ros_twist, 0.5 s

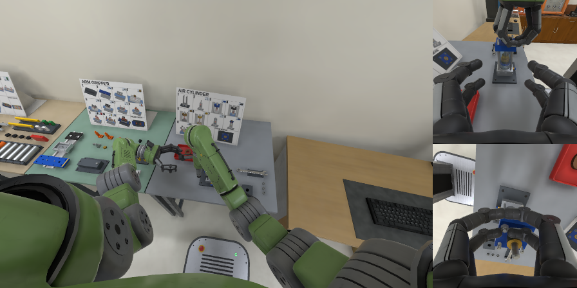R 431 122 152, 0 0 -100, 97 25 0, 0, tips 19 -5 129, 18 5 129, -18 11 131, -18 -12 131. L 461 258 160, 0 -97 -26, -100 0 0, 72, tips 18 44 147, 18 -44 147, -18 -43 147, -18 44 146. Base. Camera 105 12 829, 58 8 -81, 14 -99 0

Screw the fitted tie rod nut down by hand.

right_twist: {linear: {x: 0.000, y: 0.001, z: 0.000}, angular: {x: 0.00, y: 0.00, z: 0.00}}
right_gripper: {position: 0.014}
right_thumb: {thumb_x: 0.001, thumb_y: -0.051, thumb_z: 0.030}
right_index: {index_x: 0.000, index_y: 0.072, index_z: 0.046}
right_middle: {middle_x: 0.000, middle_y: 0.070, middle_z: 0.046}
right_ring: {ring_x: 0.000, ring_y: -0.068, ring_z: 0.048}
left_twist: {linear: {x: 0.000, y: 0.000, z: 0.000}, angular: {x: 0.00, y: 0.00, z: 0.00}}
left_gripper: {position: 0.072}
left_thumb: {thumb_x: 0.000, thumb_y: 0.000, thumb_z: 0.000}
left_index: {index_x: 0.000, index_y: 0.000, index_z: 0.000}
left_middle: {middle_x: 0.000, middle_y: 0.000, middle_z: 0.000}
left_ring: {ring_x: 0.000, ring_y: 0.000, ring_z: 0.000}
cmd_vel: {linear: {x: 0.000, y: 0.000}, angular: {z: 0.000}}
